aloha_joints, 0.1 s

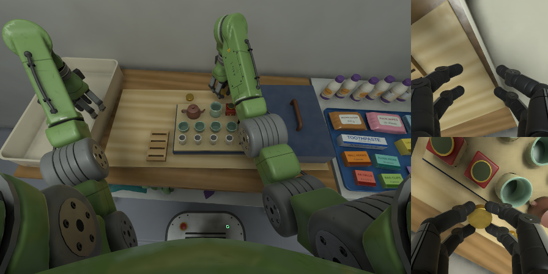R joints -14 26 47 41 121 147 8, 610 -67 109, 1 1 -100, -59 81 0, 12, tips 19 -13 147, 18 15 146, -18 16 147, -18 -14 146. L joints 27 -2 90 29 72 -161 -76, 487 399 160, 0 -1 -100, 51 86 -1, 46, tips 18 30 146, 18 -31 147, -18 -31 147, -18 31 147. Torso joints 617. Base. Head 0 62. Camera 99 1 685, 47 0 -88, 0 -100 0
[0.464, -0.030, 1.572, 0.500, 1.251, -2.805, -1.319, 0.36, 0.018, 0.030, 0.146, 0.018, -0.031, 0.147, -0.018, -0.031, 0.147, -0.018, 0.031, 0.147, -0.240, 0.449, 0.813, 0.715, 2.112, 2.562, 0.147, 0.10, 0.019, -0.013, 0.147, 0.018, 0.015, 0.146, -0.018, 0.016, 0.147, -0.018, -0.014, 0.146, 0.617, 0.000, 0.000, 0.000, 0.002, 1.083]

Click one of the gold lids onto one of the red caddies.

[0.464, -0.030, 1.570, 0.503, 1.249, -2.804, -1.320, 0.36, 0.018, 0.031, 0.146, 0.018, -0.031, 0.147, -0.018, -0.031, 0.147, -0.018, 0.031, 0.147, -0.170, 0.267, 1.019, 0.706, 2.041, 2.640, -0.078, 0.00, 0.018, -0.007, 0.144, 0.018, 0.008, 0.143, -0.018, 0.007, 0.143, -0.018, -0.007, 0.143, 0.617, 0.000, 0.000, 0.000, 0.002, 1.083]
